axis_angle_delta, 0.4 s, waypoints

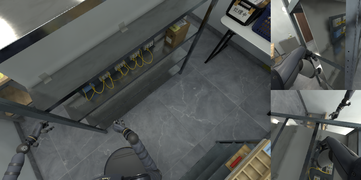R 458 -129 960, 82 -7 -57, 9 100 0, 14, tips 15 26 125, 15 67 125, 6 44 74, -10 40 66, -21 39 60. L 547 382 988, 27 -46 -85, -94 8 -34, 15, tips 15 -26 124, 16 -67 125, 6 -44 74, -10 -40 66, -21 -39 59. Base. Camera 254 -299 2026, 37 -1 -93, -23 -97 -8

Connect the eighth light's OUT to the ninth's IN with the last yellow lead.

right position: 0.0 0.0 0.0; rotation: -0.03 -0.28 0.96 0.1
left position: 5.9 2.8 0.3; rotation: -0.57 0.55 0.62 25.7; gripper: 1.4; thumb: 0.0 0.0 0.0
